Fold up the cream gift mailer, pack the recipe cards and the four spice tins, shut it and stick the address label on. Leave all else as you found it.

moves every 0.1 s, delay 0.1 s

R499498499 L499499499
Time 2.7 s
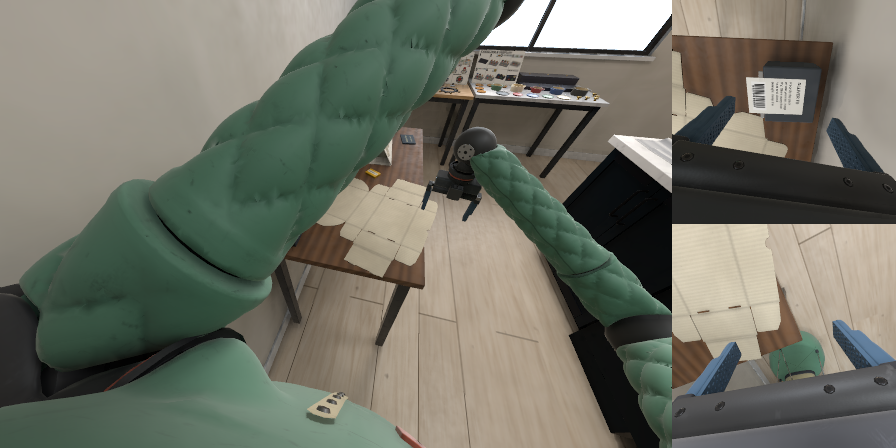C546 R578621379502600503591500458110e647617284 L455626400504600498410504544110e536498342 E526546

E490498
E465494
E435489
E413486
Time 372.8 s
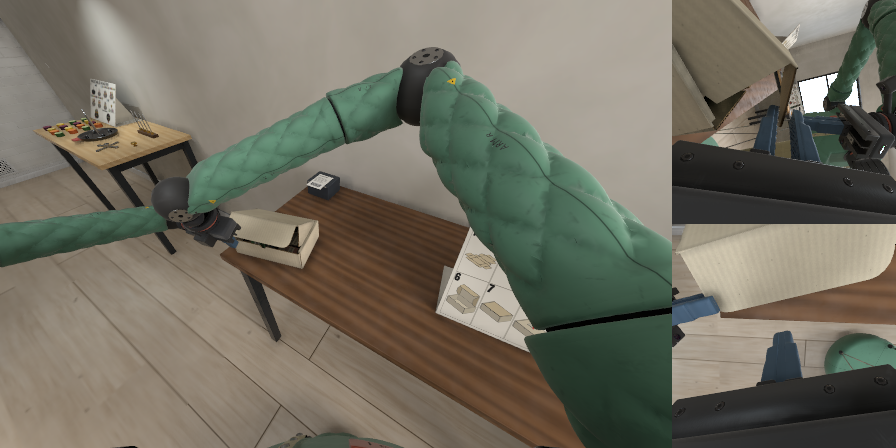C542 R425618360511592537596499473000e540523364 L414626381596504473491411454009e318568292 E500541

L501498499500500500497
hold
L501498499500500501497
hold
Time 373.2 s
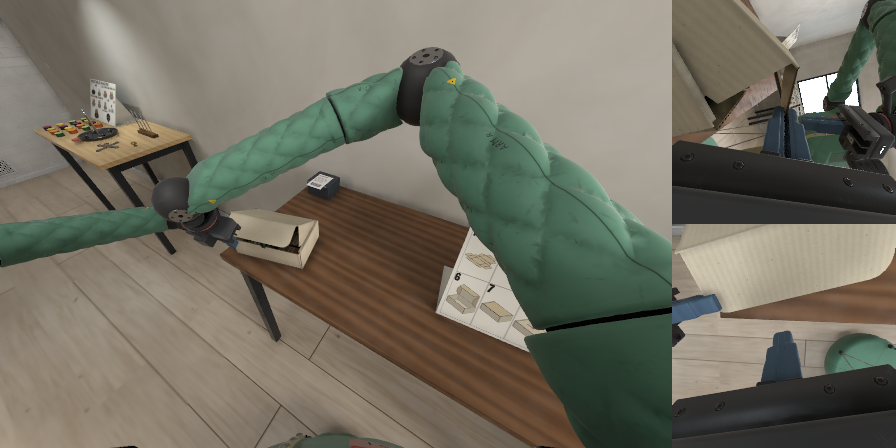C542 R425618360511592537596499473000e540523364 L414626381596504473491411455002e318568292 E500541

L501498498500500500500
hold
L501498499
L501498499500500500504
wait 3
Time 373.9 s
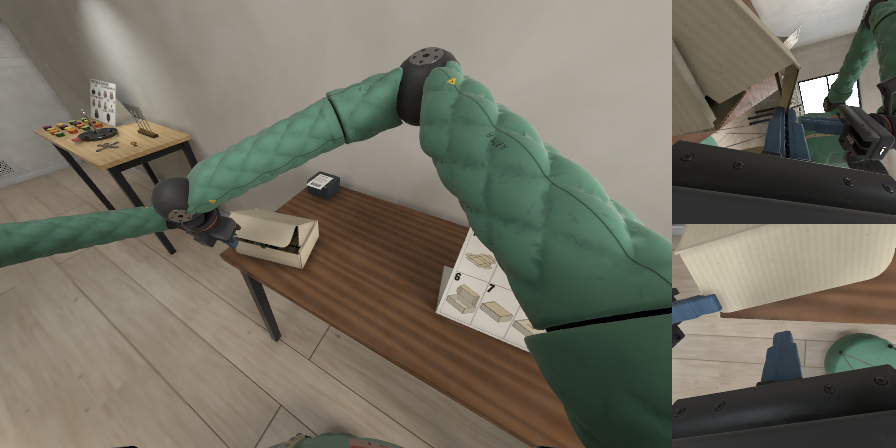C542 R425618360511592537596499473000e540523364 L414626381596504473491411455002e317568291 E500541

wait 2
L501495499496500501500
L501491499491500503500
L502487499486500504500
L502485499484500504500
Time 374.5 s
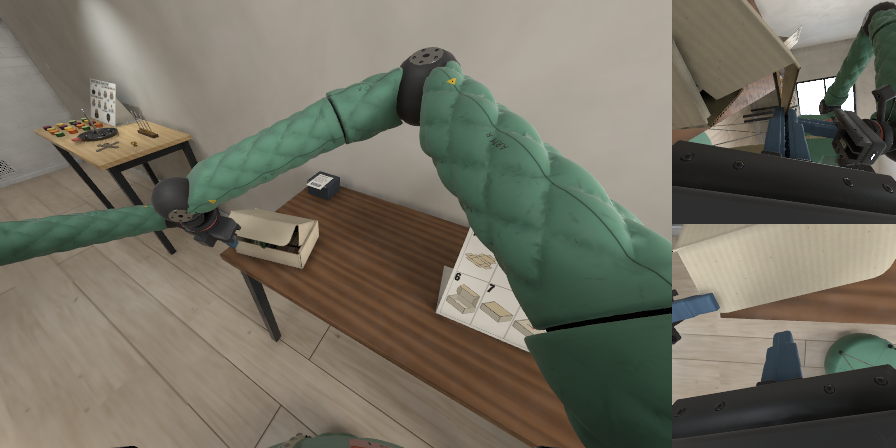C542 R425618360511592537596499473000e540523364 L414623381596504473495406467002e317566291 E500541

L501485500483500505500
L501485500483500505500
L501485501483500505500e503492507
L501485502483500505500
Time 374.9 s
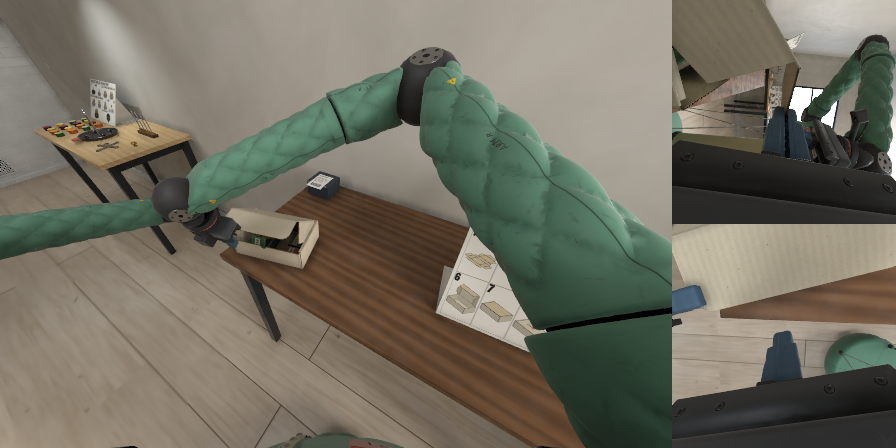C542 R425619360511592537596499473000e540523364 L414618380596504472502400491002e317564291 E500541

L502484503482500505500
L502486503483500505500
L503485504483500505500
L503485505482500505500
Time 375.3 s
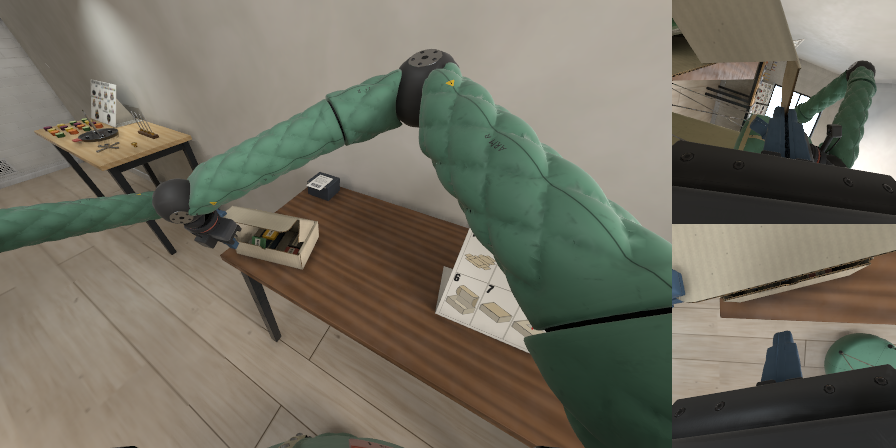C542 R425619360511592537596499473000e540524364 L414612382596504471510402517002e317561292 E500541

L504485505482500505500
L504486506483500505500e506492514
L504486507483500505500
L504486508483500505500
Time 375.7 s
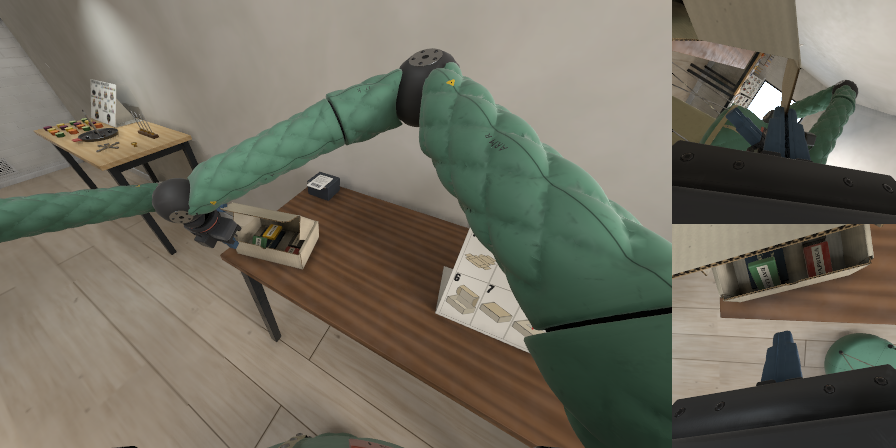C542 R425619360511592537596499473000e540523364 L415605385595504470517411542002e318556294 E500541

L503488507485500504500
L503491505488500503500
L502494503492500502500
hold
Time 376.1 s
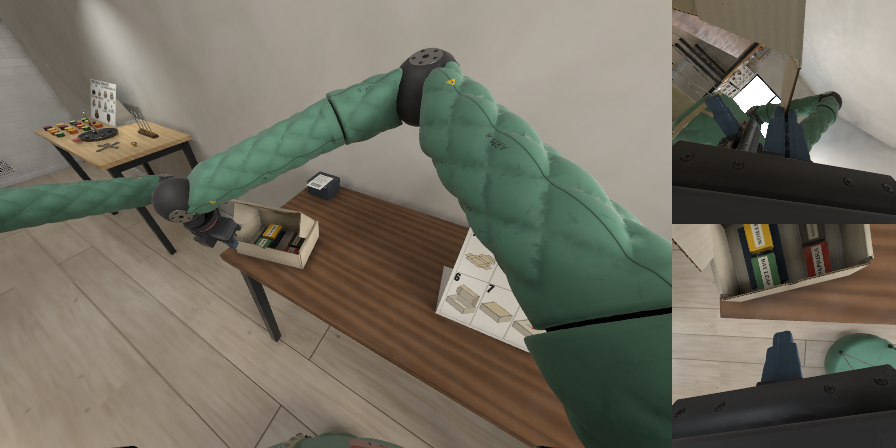C542 R425619360511592537596499473000e540523364 L416601387595503469521420557002e319554296 E500541

hold
hold
Re493496498
Re487480492
Re483471488
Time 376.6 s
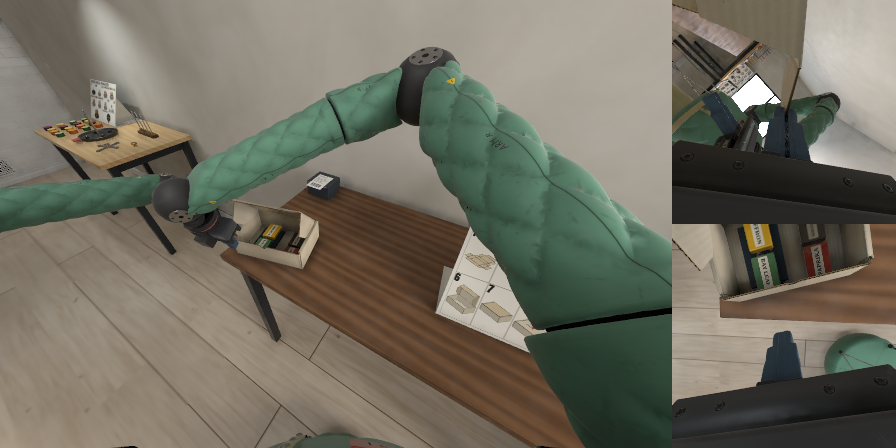C542 R425619360511592537596499473000e538518362 L416601387595503469521421557002e319555296 E500541

Re482470486
Re481470485
Re480472484
Re480474483
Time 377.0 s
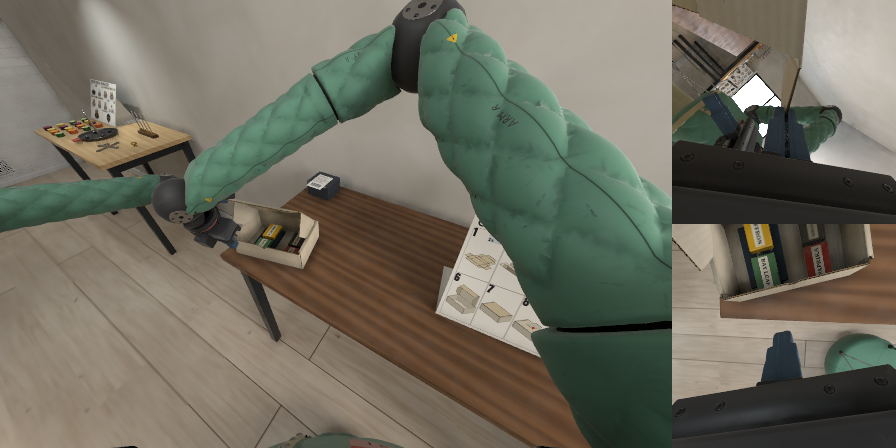C542 R425619360511592537596499473000e532503355 L416601387595503469521421557002e319555296 E500541

Re478476482
Re478477481
Re477479480
Re476481480
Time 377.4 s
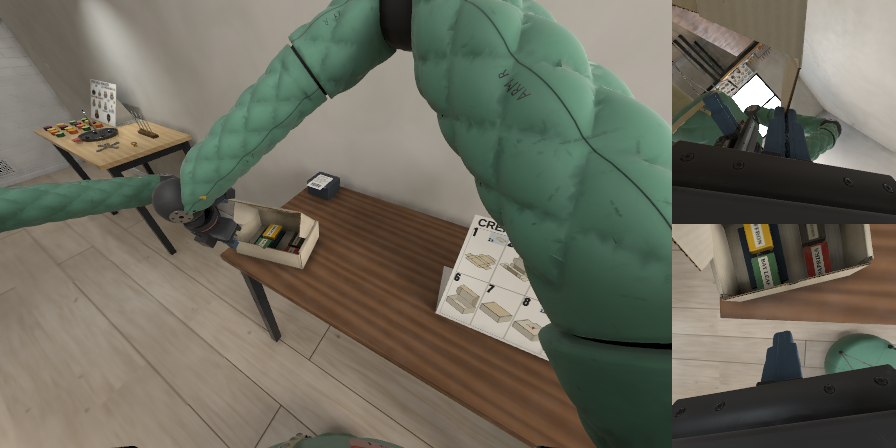C542 R425619360511592537596499473000e523489346 L416601387595503469521421557002e319555296 E500541

Re475482479
Re478486482
hold
hold
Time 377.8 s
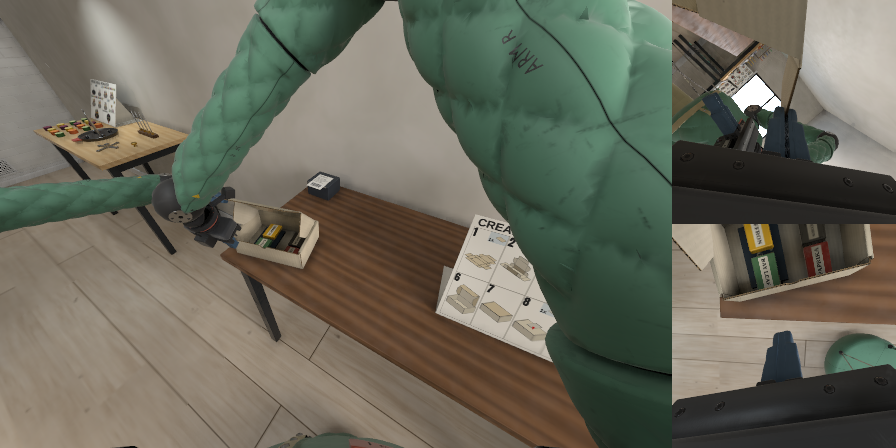C542 R425619360511592537596499473000e516480337 L416601387595503469521421557002e320554297 E500541

hold
hold
hold
R500501505500500500517e501517513 L502495502494500502500
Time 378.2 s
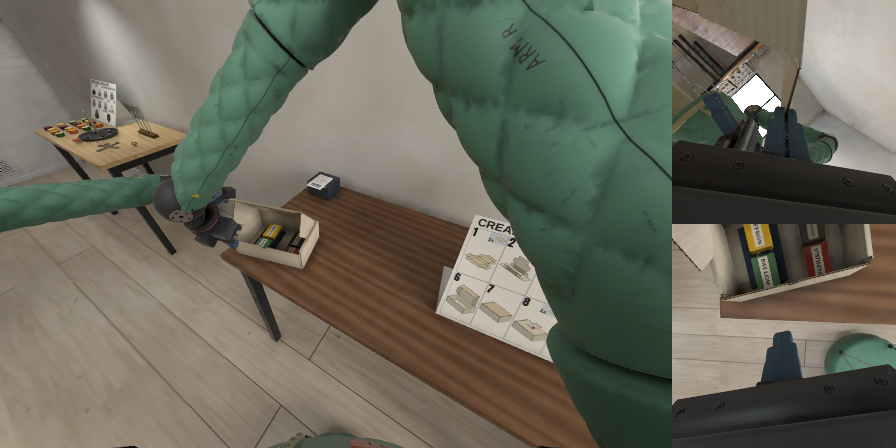C542 R425619360511592536596499473000e516481337 L416601387595503469521421557002e319555297 E500541

R500505513501500500540e508529524 L503491505489500504500
R501508521501500500540e515541532 L505489509486500504500
R501510527501500500540e519549536 L505488511484499505500
R502514531e519555535 L505489510484499505500
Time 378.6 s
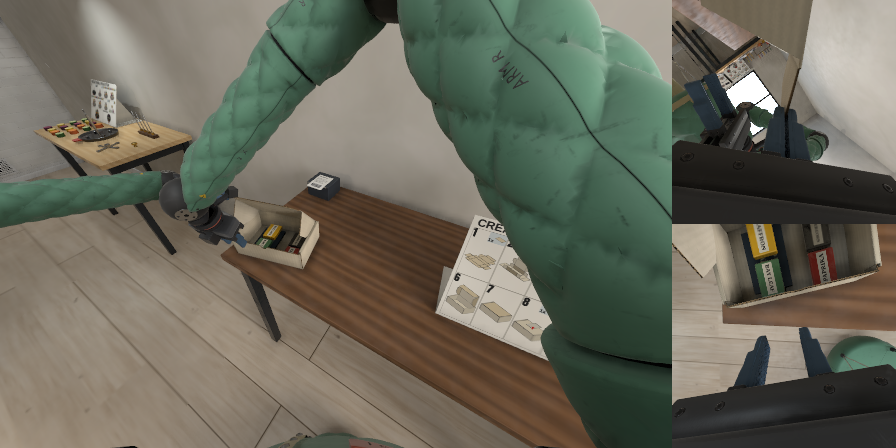C542 R425622367511592537596499473055e524493348 L417597391595502468525432569002e321552300 E500541

R503518534502500500500e514552529 L505490509485500505500
R504524533e511554526 L503494505491500503500
R505527530502500499500e506549521
R505533524502500499500e498543515
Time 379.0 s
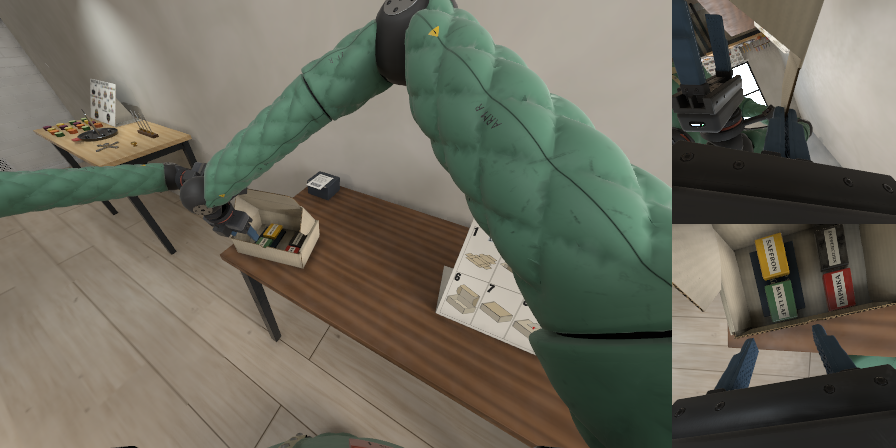C542 R425631381512592538596499473066e530513358 L418594394595502468528446579002e322550301 E500541

R505535518503499500500e499546514
R505537512e503550514
R506538510501500500500e499546511
R505530508e495534506
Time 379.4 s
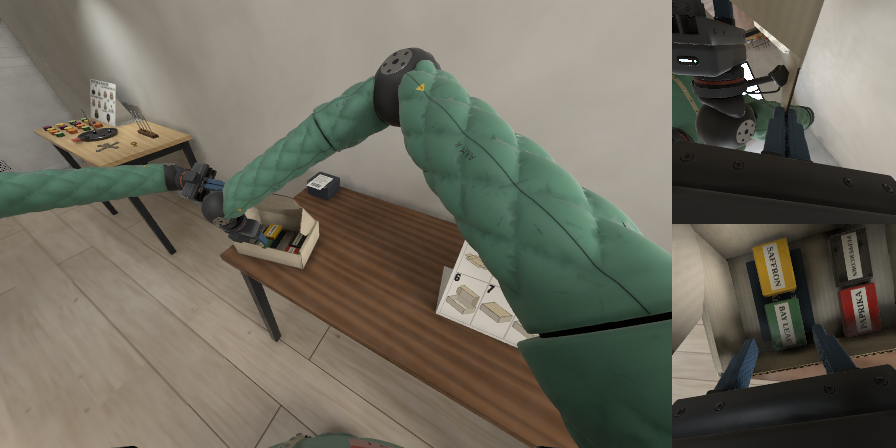C542 R428647389512591540596499473066e532529364 L418594393595502468528446579002e322549301 E500541

R503518505e499530505
R502509502e501524504
Re499514502
hold
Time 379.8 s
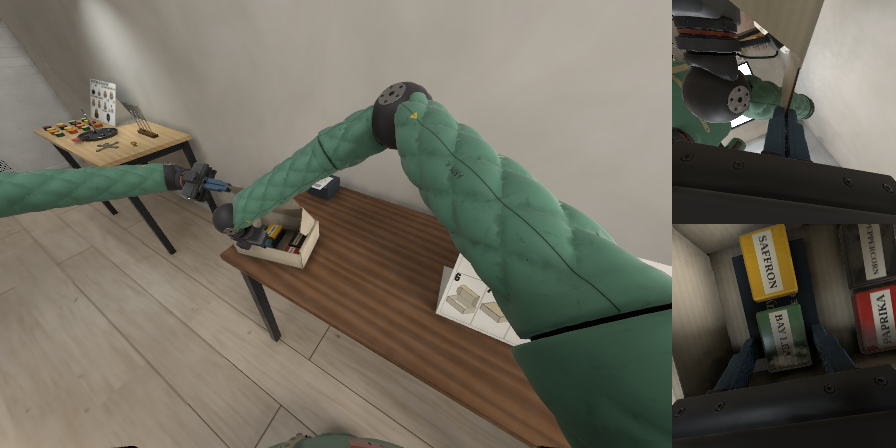C542 R428655391512591541596499473066e533535365 L418594393595502468528446579002e322550301 E500541

hold
R501498499501500500497
R501498499501500500497
hold
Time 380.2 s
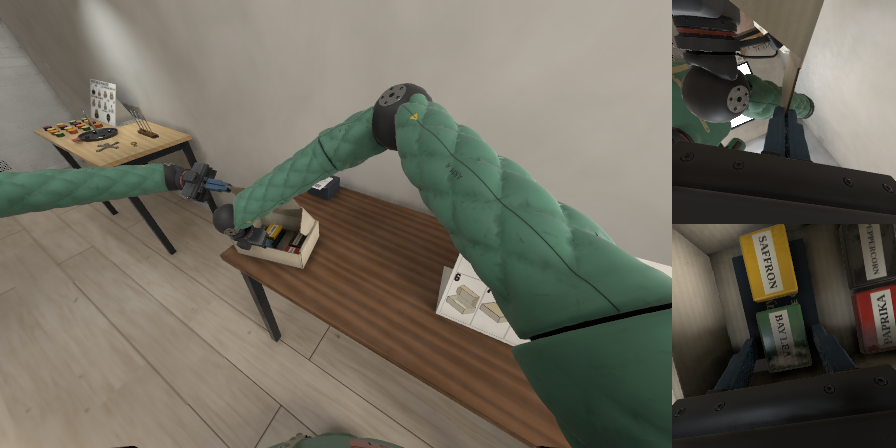C542 R428655391512590541596499473063e532535365 L418594393595502468528446579002e322550301 E500541

R501498499500500500497
hold
R501498499500500500497
hold
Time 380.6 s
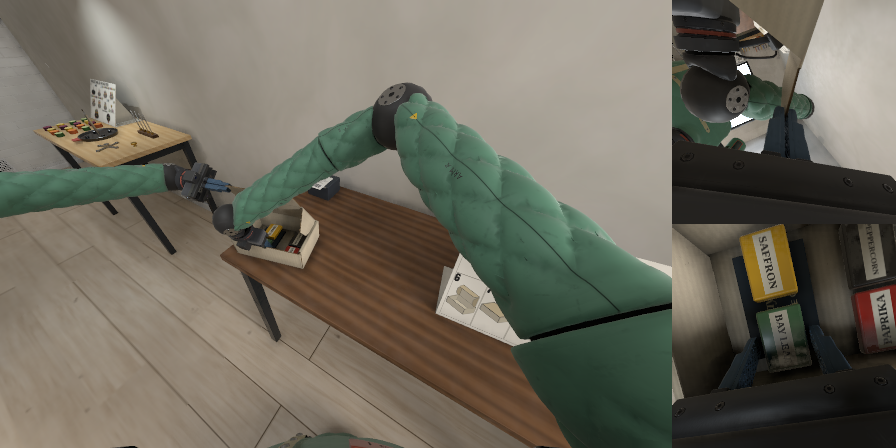C542 R428655391513590541596499473057e532535365 L418594393595502468528446579002e322550301 E500541

R501499499500500500497
hold
R501498499500500500497
hold
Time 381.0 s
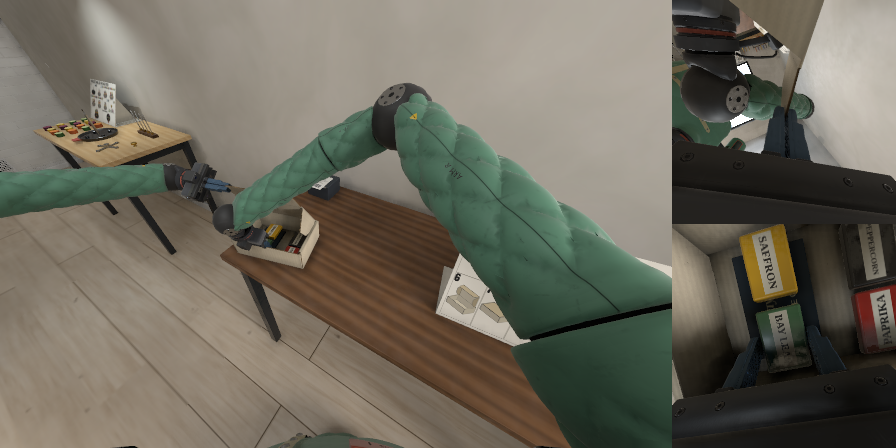C542 R428655391513590541596499473051e532535365 L418594393595502468528446579002e322550301 E500541

R501498499500500501497
hold
R501499499500500500497
R501499499500500500497
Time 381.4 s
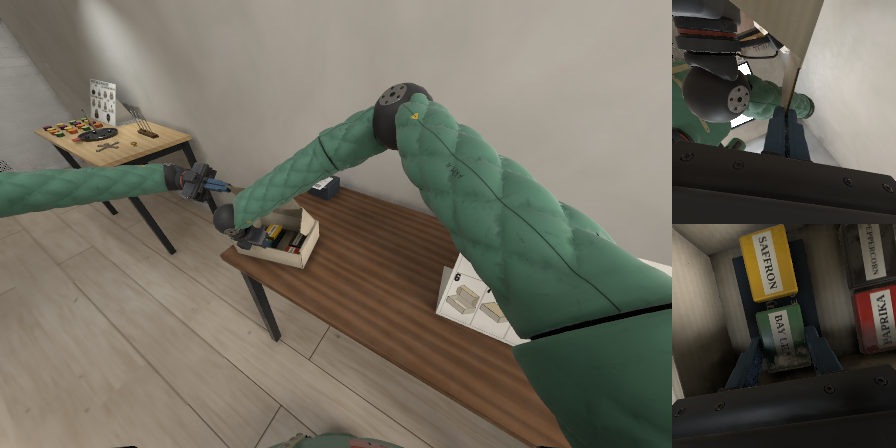C542 R428655391512590541596499473049e533535365 L418594393595502468528446579002e322550301 E500541

R500499499500500500497 L501498499
R501499499500500500497
R501499499500500500497
R501499499500500500497
R501499499500500500497
R501499499500500501497
